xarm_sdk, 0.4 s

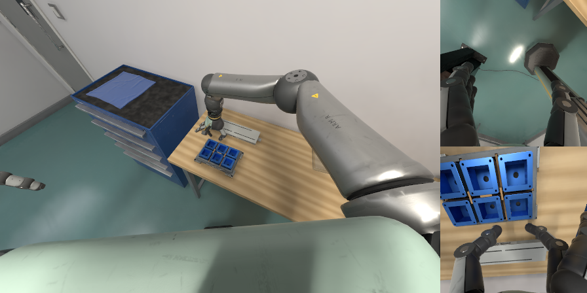R 614 -13 106, 1 1 -100, 52 85 1, 39, tips 0 -30 145, 23 102 129, 0 27 147, -23 103 129. L 266 473 407, 0 0 -100, 0 -100 0, 126, tips 0 76 145, 23 -74 147, 0 -74 147, -23 -74 147. Base. Camera 126 -5 723, 56 -4 -83, -7 -100 0
right.set_servo_cartesian([613.9, -13.2, 106.0, 179.3, 0.4, 148.6])
right.set_gripper_position(264)
right.move_thumb(0.0, -29.5, 144.7)
right.move_index(23.0, 102.5, 128.8)
right.move_middle(0.0, 27.3, 146.8)
right.move_ring(-23.0, 102.5, 128.8)
left.set_servo_cartesian([266.0, 472.6, 406.9, 180.0, 0.1, 0.0])
left.set_gripper_position(850)
left.move_thumb(0.0, 75.7, 144.9)
left.move_index(23.0, -74.1, 146.5)
left.move_middle(0.0, -74.1, 146.5)
left.move_ring(-23.0, -74.1, 146.5)
base.move(0.0, 0.0, 0.0)

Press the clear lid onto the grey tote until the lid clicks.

right.set_servo_cartesian([605.5, -49.0, 125.8, 179.6, 0.4, 152.0])
right.move_thumb(0.0, -29.7, 144.7)
right.move_index(23.0, 101.9, 129.0)
right.move_middle(0.0, 27.3, 147.1)
right.move_ring(-23.0, 102.6, 128.7)
left.set_servo_cartesian([266.1, 474.2, 406.4, 179.9, 0.1, 0.0])
base.move(0.0, 0.1, 0.0)
